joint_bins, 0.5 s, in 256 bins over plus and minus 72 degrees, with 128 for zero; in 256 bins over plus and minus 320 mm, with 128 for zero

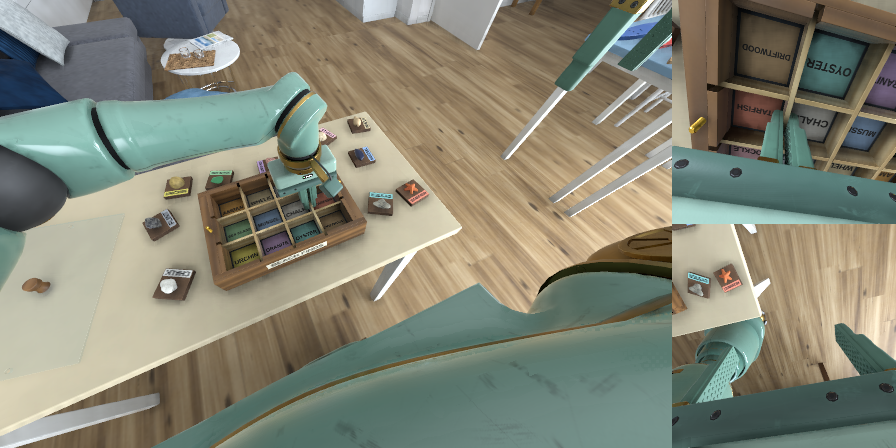R joints 40 129 -14 114 164 -110 46, 335 -460 1086, 0 0 -100, 0 -100 0, 110. L joints 104 -3 -99 83 -120 98 57, 470 -87 834, 2 0 -100, -2 100 0, 4. Torso joints 213. Base. Camera 184 -27 1229, 46 -20 -86, -40 -92 0

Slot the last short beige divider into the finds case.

128 128 128 128 128 128 128 255 128 128 128 128 128 128 128 52 128 128 128 128
